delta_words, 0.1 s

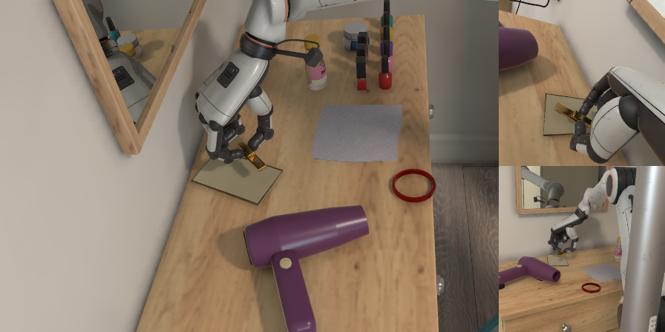R -136 717 759, 1 100 1, -87 1 -50, 4, tips 24 47 155, 26 80 157, 9 64 89, -14 61 79, -31 59 72. Camera 1664, -12 70 71, 98 17 0

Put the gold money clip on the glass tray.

R left 21 down 5 near 3 ccw 7 tipleft 1 close 4t501508497i501492496m500500500r500500500l501500501
